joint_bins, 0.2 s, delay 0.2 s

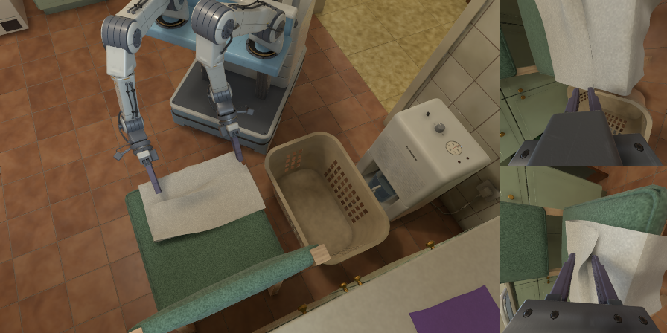R joints -8 68 94 -45 -49 -76, 868 24 538, 63 62 -47, -33 -33 -88, 32. L joints -14 49 140 -129 47 101, 646 238 541, 47 47 -75, -53 -53 -66, 16. Torso joints 429. Camera 1167 431 1606, -42 -12 -90, -36 93 4

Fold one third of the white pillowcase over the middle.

121 135 112 131 137 133 101 128 128 128 128 128 128 51 128
